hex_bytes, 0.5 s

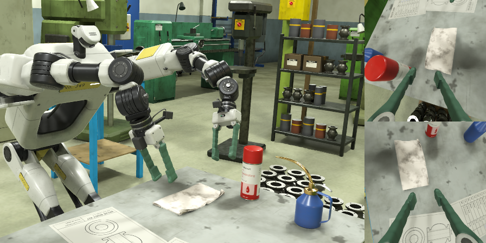R -38 459 1217, 38 92 12, 71 -20 -67, 52. L 162 462 1446, -8 83 -56, -77 30 56, 52. Camera 1386, 1 23 97, 100 -4 0

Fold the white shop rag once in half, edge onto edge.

8007FF80080080080095180080180080080080093B
